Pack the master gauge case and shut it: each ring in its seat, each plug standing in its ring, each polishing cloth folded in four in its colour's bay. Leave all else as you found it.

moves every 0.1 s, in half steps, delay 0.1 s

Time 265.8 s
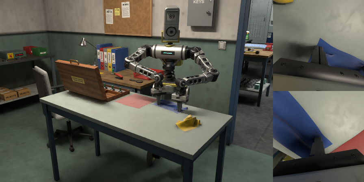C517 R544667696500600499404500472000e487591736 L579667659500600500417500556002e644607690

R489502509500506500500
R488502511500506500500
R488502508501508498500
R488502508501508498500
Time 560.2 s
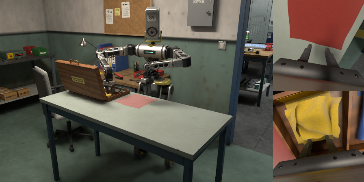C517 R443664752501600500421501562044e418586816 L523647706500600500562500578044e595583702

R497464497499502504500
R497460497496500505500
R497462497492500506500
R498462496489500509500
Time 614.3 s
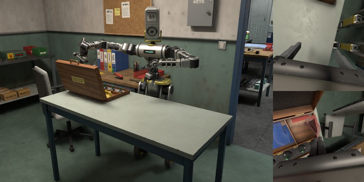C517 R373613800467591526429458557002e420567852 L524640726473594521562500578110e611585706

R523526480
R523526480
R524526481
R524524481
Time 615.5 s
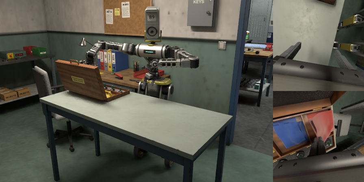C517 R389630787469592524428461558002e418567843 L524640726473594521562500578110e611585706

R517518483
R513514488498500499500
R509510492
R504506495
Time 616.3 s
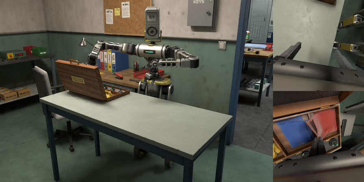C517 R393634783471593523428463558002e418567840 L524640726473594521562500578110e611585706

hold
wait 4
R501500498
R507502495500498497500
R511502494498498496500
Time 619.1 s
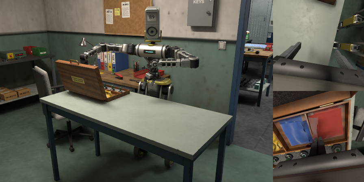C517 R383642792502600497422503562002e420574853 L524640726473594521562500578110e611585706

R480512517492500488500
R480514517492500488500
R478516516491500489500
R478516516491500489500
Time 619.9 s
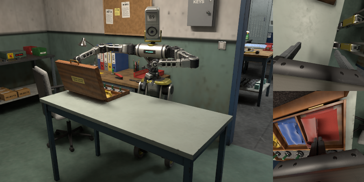C517 R373649799518597485424524560002e419576849 L524640726473594521562500578110e611585706

R484522513495500493500
R485520511497500495500
R487518510495500496500
R489514506
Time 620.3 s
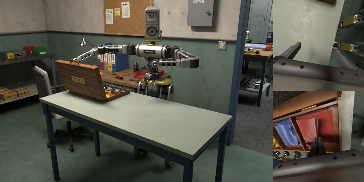C517 R370654802523595481425530559002e418578844 L524640726473594521562500578110e611585706

R492510503498500499500
R496506502
hold
hold
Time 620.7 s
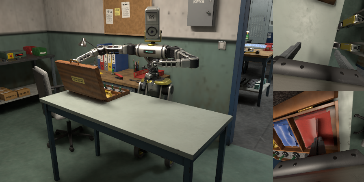C517 R369655802523595480425531559002e417579843 L524640726473594521562500578110e611585706

hold
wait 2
R499504502498496499500
R496506505497490500500
R495508506497484503500
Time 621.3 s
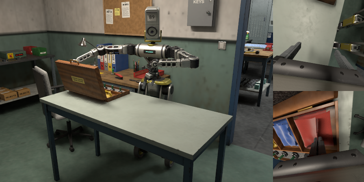C517 R368656803524595480423531556002e417580842 L524640726473594521562500578110e611585706

R493510508496482505500
R492510509496480505500
R489510509498478506500
R491512508498478506500
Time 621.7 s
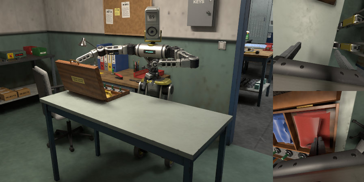C517 R367658805524595482414529543002e417582840 L524640726473594521562500578110e611585706

R492512506496480507500
R492514506496480507500
R492512506498478506500
R493510505498480506500
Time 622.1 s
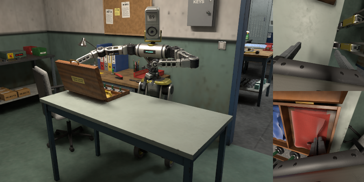C517 R365661806522596483407526527002e417584838 L524640726473594521562500578110e611585706

R495508503498484506500e500502487
R496508505499488504500e498500490
R499506502499490502500
hold
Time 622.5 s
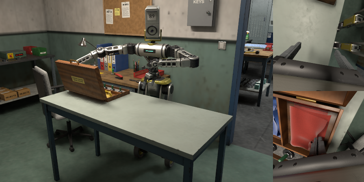C517 R364662807521596484404524517002e417584836 L525640726473594521562500578110e611585706

hold
hold
R500502500
hold
hold
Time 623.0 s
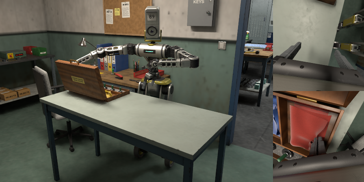C517 R364662807521596484404524517002e417584836 L524640726473594521562500578110e611585706

hold
R500502500502504501500
R500502500505512504500
R498502499507518504500
R500504497507522504500
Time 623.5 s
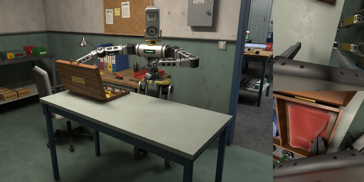C517 R364663807518597485405522523002e417583838 L524640726473594521562500578110e611585706

R500506497509522502500
R498504499509522502500
R500504497507518504500
R500504500503512503500
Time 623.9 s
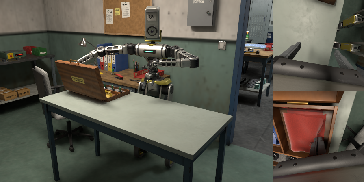C517 R364663806514598488410518540002e417581839 L525640726473594521562500578110e611585706

R500504500
hold
R500504500502500501500
hold
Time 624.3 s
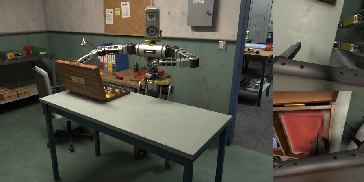C517 R364663806513598489411517543002e417581840 L525640726473594521562500578110e611585706

hold
hold
R500500500
hold
hold
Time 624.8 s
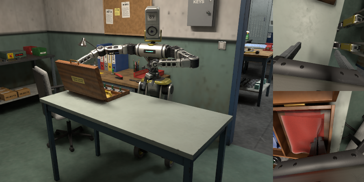C517 R364663806513599489411516543002e417581840 L524640726473594521562500578110e611585706

hold
R500502500500500500514
R500502500500500500511
hold
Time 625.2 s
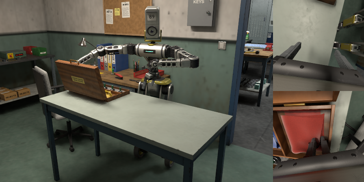C517 R364664806513599489411516543015e417581840 L524640726473594521562500578110e611585706

hold
hold
R497494500
R496484502500500497500
R496474502501502498500
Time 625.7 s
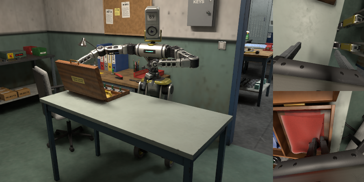C517 R364663806513599489411516543013e417581840 L524640726473594521562500578110e611585706

R500466500502504501500
R506460500503508505500
R508458497503512508523
R512458492505514510500
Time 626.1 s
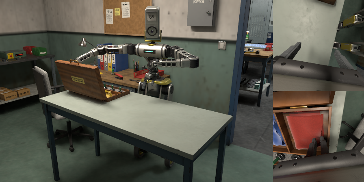C517 R364655806510599490413513548014e418577846 L524640726473594521562500578110e611585706

R515460489506516511532
R512464489506516511500
R511468491505514510524
R508474494505510507500
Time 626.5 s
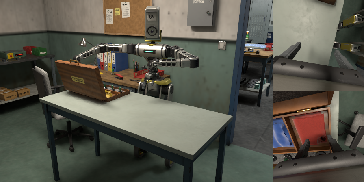C517 R367646804501600494419504558073e420575853 L524640726473594521562500578110e611585706

R508480497503508505500
R504490498
R501496498
R500500500500500500500
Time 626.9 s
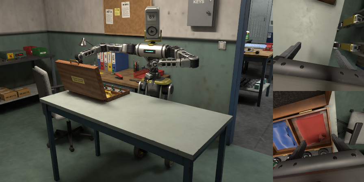C517 R368643803497600496422500562084e420575855 L524640726473594521562500578110e611585706

hold
R500500500500500500491
R498502499501506498500
R498506499501514498479
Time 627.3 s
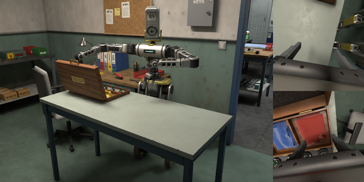C517 R368643803497600496423500563075e420575855 L524640726473594521562500578110e611585706

R497510497501522498500
R495510496501528498484
R495512493501532498500
R497512492501532498485
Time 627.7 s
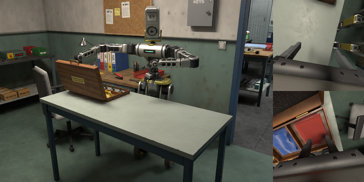C517 R367645802498600498437500578045e419575852 L524640726473594521562500578110e611585706

R497514492503532500500
R495514493503534500484e497494482
R497514495501534498500e497492482
R497512495500534500492
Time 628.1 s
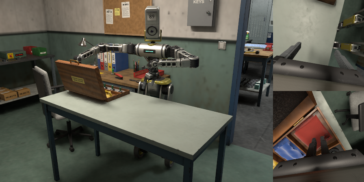C517 R366648801498600500459499591014e418574848 L524640726473594521562500578110e611584706

R495512493501532498500
R495514493501532498500
R497514495503534500500
R495514496501534498500
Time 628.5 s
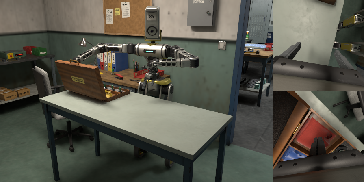C517 R365651799499600502483498599003e417574844 L524640726473594521562500578110e611585706

R494516495501532498500
R495520493501532498500
R498528493500532500500
R498536493502528501500
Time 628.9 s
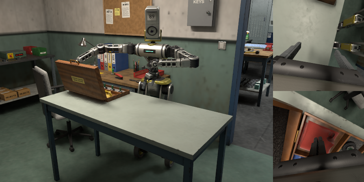C517 R364656798501600502508498600003e417576839 L524640726473594521562500578110e611585706

R498536496500522500500
R500532500500518500500
R502524501500514500500
R500518500500510500500
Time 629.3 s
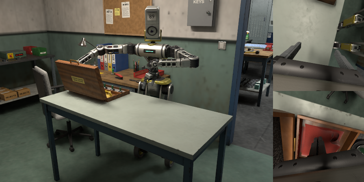C517 R364663798501600503523497597003e417579836 L524640726473594521562500578110e611585706

R498510499
hold
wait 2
R500502500
hold
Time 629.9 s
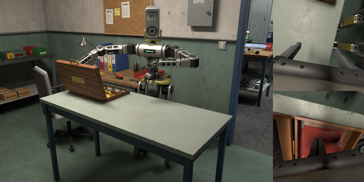C517 R364664798501600503525497597003e417580835 L524640726473594521562500578110e611585706

R500502500
R500504500
hold
R500504500
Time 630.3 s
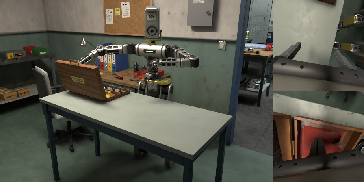C517 R364665798501600503525497597003e417580835 L524640726473594521562500578110e611585706

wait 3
R502502501500500500507
R502502504
R502502507500500500513
R502502510
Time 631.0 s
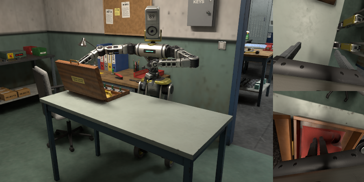C517 R364665798501600503525497597016e417580836 L524640726473594521562500578110e611585706

R502504510500500500507
R502502510
R502502507501500498506
R501502508
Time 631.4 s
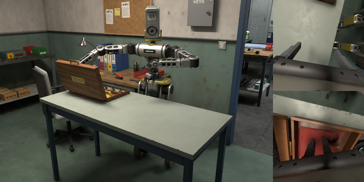C517 R365665800501600502525498597029e417579838 L524640726473594521562500578110e611585706

R502502507500500500507
R502502510
R502504510500500500506
R502502510
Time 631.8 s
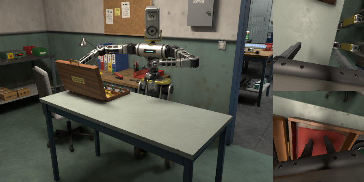C517 R365665801501600502525498597042e417579840 L524640726473594521562500578110e611585706

R502502507501500498507
R503502508
R503502508500500500506
R502502510
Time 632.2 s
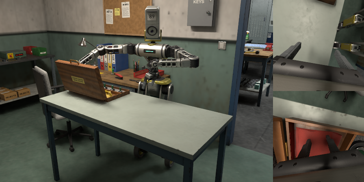C517 R366665803501600502525498597055e417579842 L524640726473594521562500578110e611585706

R501502508503500500507
R501502508
R502504507500500500507
R502502510
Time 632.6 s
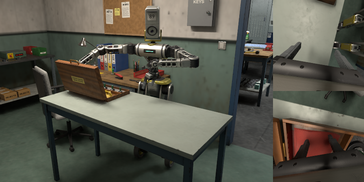C517 R366665804501600503525497597069e417579843 L525640726473594521562500578110e611585706

R502502507501500498497
hold
hold
hold
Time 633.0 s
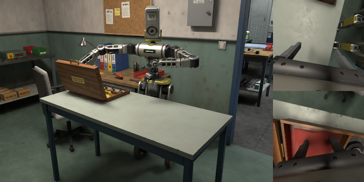C517 R366665805501600502525497597066e417579844 L524640726473594521562500578110e611585706

hold
R502486501500500500500
R503470503499500502505
R504452501496494502500
R507442498497486500497
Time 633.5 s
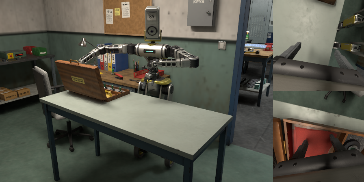C517 R367660806500600502524498597071e418578846 L524640726473594521562500578110e611585706

R512444495500478500500
R518452489500470500500
R522458487500464500500
R520460489500464500500
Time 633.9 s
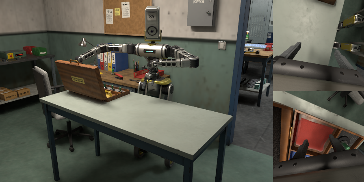C517 R371648804499600500502500600068e420575854 L524640726473594521562500578110e611585706

R519460490500464500500
R519460487500464497500
R516464487500468497500
R513470488500472500500
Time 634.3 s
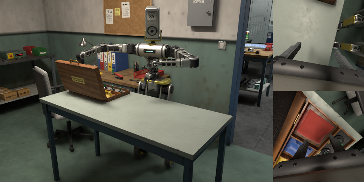C517 R374639801500600500475500597068e421574856 L524640726473594521562500578110e611585706

R511478491500478500500
R508486494500486500500
R505494497500492500500
hold
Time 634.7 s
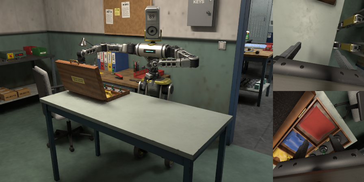C517 R376635800500600500463500593068e421574856 L524640726473594521562500578110e611585706

hold
R500500500
R503500497500500500504
R515500486500496500500
R531502474500492500500
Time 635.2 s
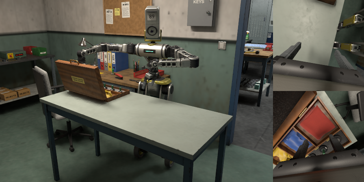C517 R378635799500600500462500593072e421574856 L524640726473594521562500578110e611585706

R544502464499490502500
R552502458497488503500
R560502454499486502500
R566504451499484502505
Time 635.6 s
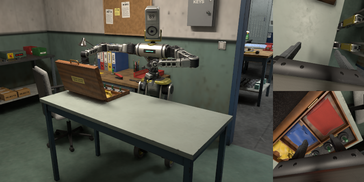C517 R389636790498600499454500589072e420574855 L524640726473594521562500578110e611585706

R567506450499484502500e496492483
R570504449497484503500e494488476
R570504447497484503500e492488472
R568504445497484500505
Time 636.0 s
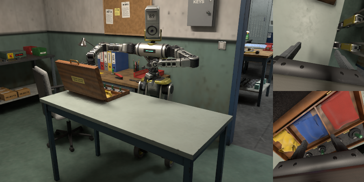C517 R404637778496600497443500582077e419572850 L524640726473594521562500578110e611584706

R564502444497484500500
R564502444499484502500
R565500443499484502500
R567502441497484503505e494486442
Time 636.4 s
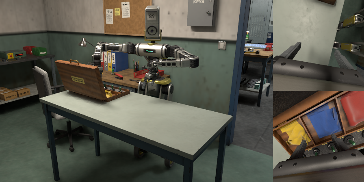C517 R419637766495600496434500575082e417571839 L524640726473594521562500578110e611584706

R567504447496484502500e498484441
R566504454497484500500
R561502460499486502500
R551502462499488502503
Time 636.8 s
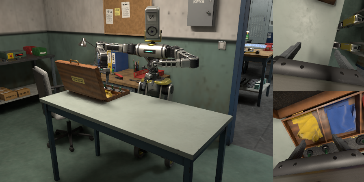C517 R433638756494600493425500566087e417568827 L524640726473594521562500578110e611585706

R539502470499490502500
R528502479497494500500
R516502490
R505502497500498500500
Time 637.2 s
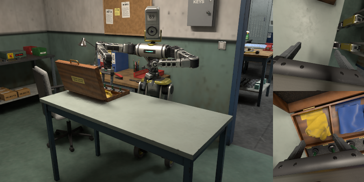C517 R440639751494599492422500563090e417568821 L524640726473594521562500578110e611585706

hold
hold
R505506491501500498489
R513514482503500497469
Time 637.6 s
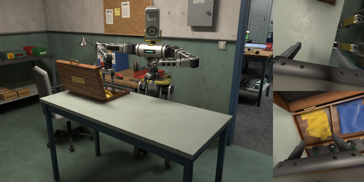C517 R440639750494600492422500562090e418568820 L524640726473594521562500578110e611585706

R521520476505500497500
R525522471507500495479
R527524468507500495500
R526524470505500494492
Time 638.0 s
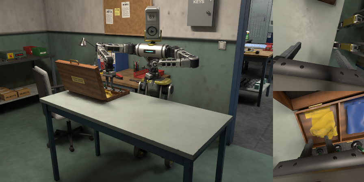C517 R445644744497600497422499562038e420570809 L524640726473594521562500578110e611585706

R520520477504500495500
R510512485503500497500e509500474
R507506492
hold
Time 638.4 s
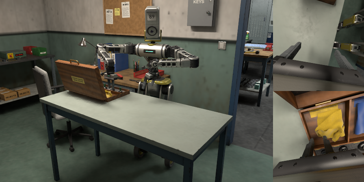C517 R449647740500600500422500562030e422570804 L524640726473594521562500578110e611585706

hold
hold
R497508500500500500503
R496520499500500500493
R498532499
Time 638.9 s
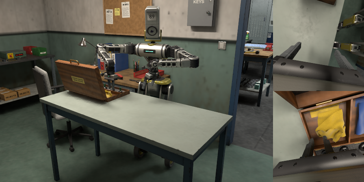C517 R448649740500600500422500562029e422572803 L524640726473594521562500578110e611585706

R498540499500500500493
R498542499
R497538497
R497528497
